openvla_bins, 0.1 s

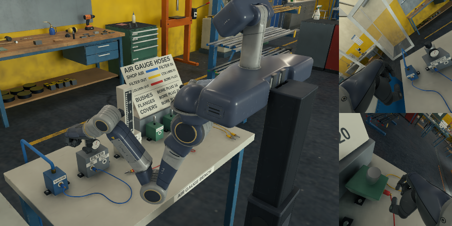R 165 21 1796, -16 91 39, 72 -16 67, 11, tips 16 28 106, 18 65 107, 6 44 65, -10 42 57, -22 41 52. L -322 129 1058, -23 81 54, 82 46 -34, 12, tips 17 -28 107, 18 -66 108, 7 -44 74, -10 -40 66, -21 -39 59. Base. Camera 850, 1 -90 -43

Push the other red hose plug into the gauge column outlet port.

129 127 115 128 128 128 25 128 128 128 128 128 128 128 128 130 128 128 128 129 126 131 128 128 128 128 128 128 32 128 128 128 128 128 128 128 128 128 128 128 128 128 128 128 128 128 128
